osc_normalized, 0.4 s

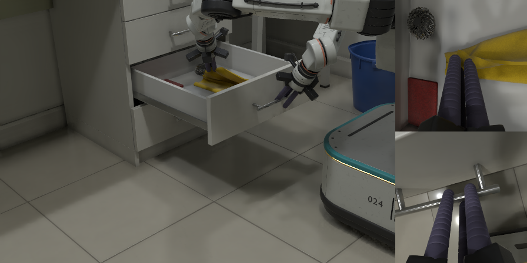R 415 164 41, 59 0 -81, 41 -87 29, 21. L 737 175 79, 32 -45 -84, -93 -30 -20, 9. Camera -686 1483 789, 68 -58 -45, -67 -74 -4

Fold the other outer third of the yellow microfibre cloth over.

[0.000, 0.003, -0.001, 0.000, 0.000, 0.000, 1.00, 0.112, 0.049, -0.017, -0.025, -0.035, -0.160, 0.92]
